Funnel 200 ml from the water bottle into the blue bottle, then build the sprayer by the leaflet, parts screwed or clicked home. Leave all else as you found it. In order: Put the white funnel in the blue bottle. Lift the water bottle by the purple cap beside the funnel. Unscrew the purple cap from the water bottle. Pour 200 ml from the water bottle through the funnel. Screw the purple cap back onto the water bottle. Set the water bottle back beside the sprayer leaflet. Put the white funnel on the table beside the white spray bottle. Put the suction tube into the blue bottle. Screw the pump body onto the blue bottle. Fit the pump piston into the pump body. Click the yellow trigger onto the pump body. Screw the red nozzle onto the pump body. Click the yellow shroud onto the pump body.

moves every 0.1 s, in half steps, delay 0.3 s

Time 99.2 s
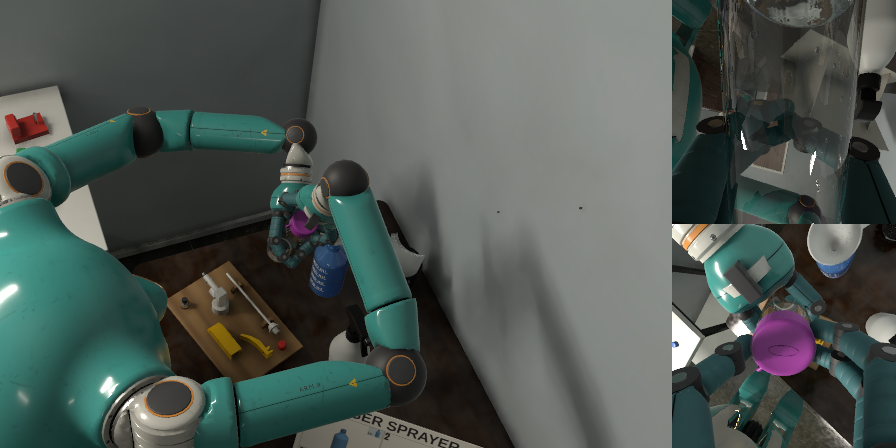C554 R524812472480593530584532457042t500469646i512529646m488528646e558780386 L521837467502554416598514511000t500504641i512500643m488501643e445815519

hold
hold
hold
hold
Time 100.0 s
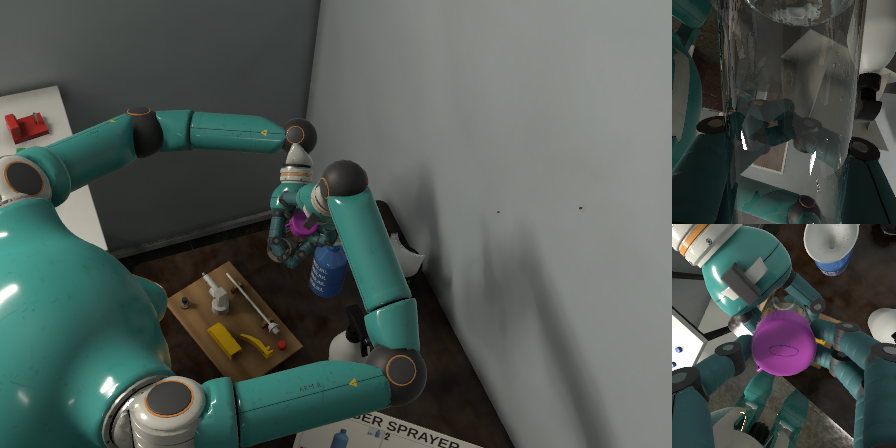C554 R524812472481593530584531457042t500469646i512529646m488528646e558780386 L521837467502554416598514511000t500504641i512500643m488501643e445815519

Rt500497500i500503500m500503500
Rt500497500i500504500m500504500
Rt500490500i500510500m500511500
Rt500488500i500513501m500514501
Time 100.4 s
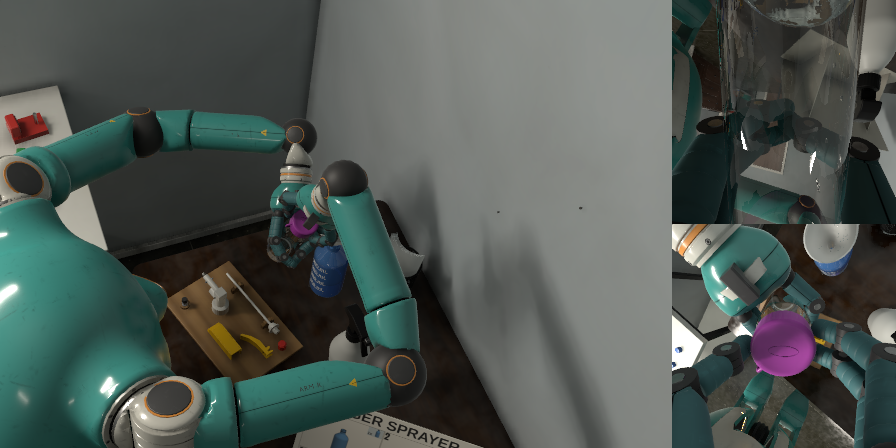C554 R525812472481594530584531456047t500466646i512531646m488529646e557780386 L520837467502554416598514511000t500504641i512500643m488501643e445815519

Rt500491500
hold
R500498500500498500500
R500498500506468490500
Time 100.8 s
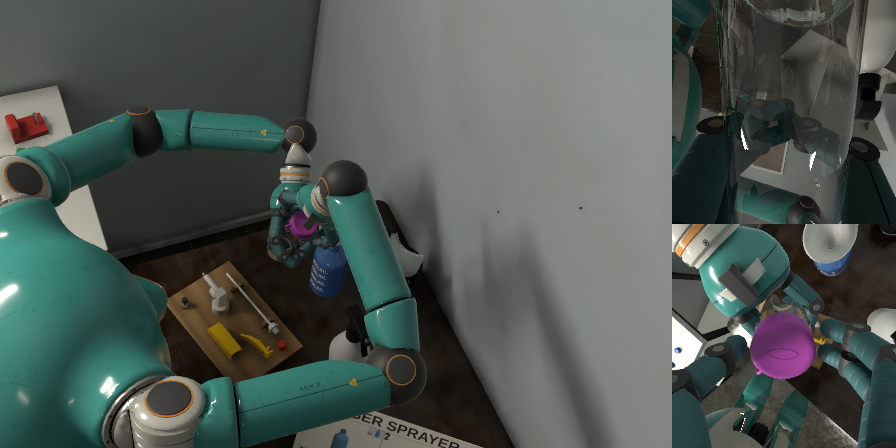C554 R525812472481594530585531456068t500456646i512542647m488541647e557780387 L520837467502554416598514511000t500504641i512500643m488501643e445815519

R500500500515430478500
R500502500518410471500
R500500500519406469500
R502500501520404471500e500500500
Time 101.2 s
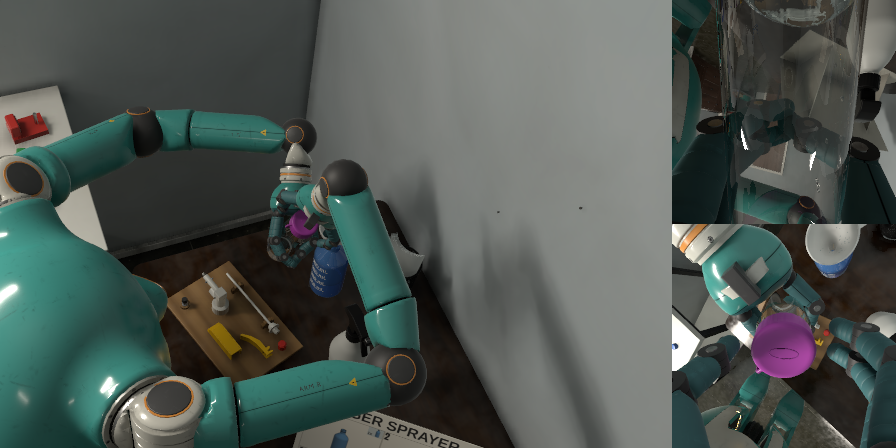C554 R525812472481594530592527473074t500454646i512545647m488545647e557781387 L520837467502555416598514511000t500504641i512500643m488501643e445815519

R502500500520404471500
R500500500519406469500
R500500500519406469500
R500500502520404471500
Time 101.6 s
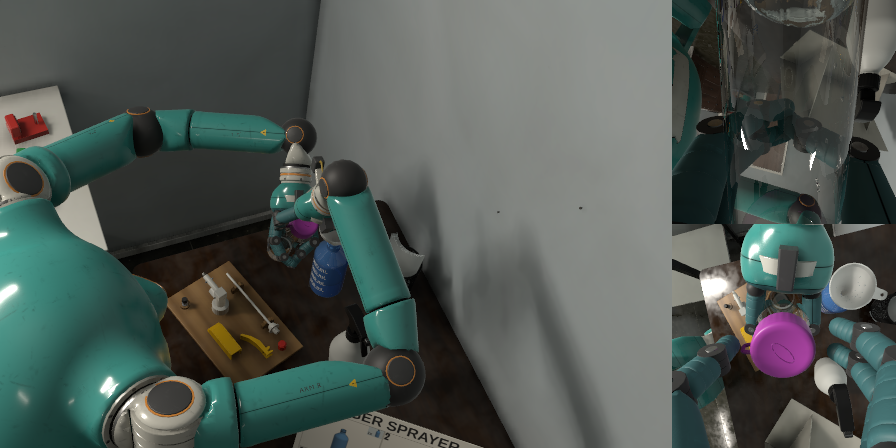C554 R525812472481594530590504544074t500454646i512545647m488545647e557782387 L520837467502555416598514511000t500504641i512500643m488501643e445815519

R500500502520404471500
R500500500519406469500
R498500500519406469500
R498500500519404469500
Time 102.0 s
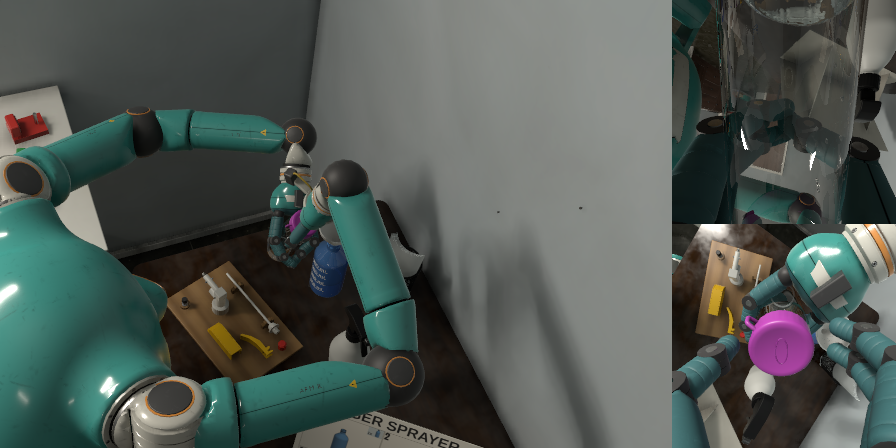C554 R525812472481593530536478591074t500454646i512545647m488545647e557784388 L520837467502555416598514511000t500504641i512500643m488501643e445815519

R500500500519404469500e500498500
R500500500520406471500
R500500500520406471500
R498500500519404469500
